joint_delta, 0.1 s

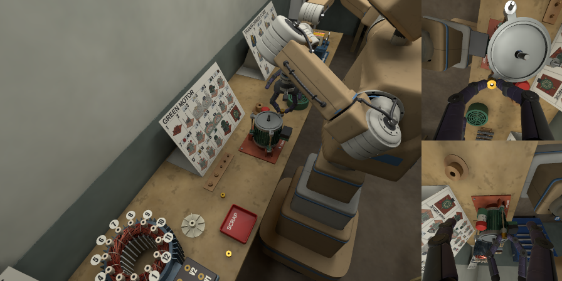R joints 108 45 -112 131 -42 3 1, 312 -117 181, 5 54 -84, -100 9 0, 126, tips 0 -75 146, 0 74 147. L joints 119 -14 -109 101 -59 22 42, 279 -12 171, 0 0 -100, 97 26 0, 12, tips 0 15 145, 0 -14 146. Torso joints 540. Base. Camera 124 745 862, 38 -54 -76, -87 -48 -9

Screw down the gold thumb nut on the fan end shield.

R497500499499501498498499t500500500i500499500 L498498498497501500284488t500493497i500511495 T501 B500500500
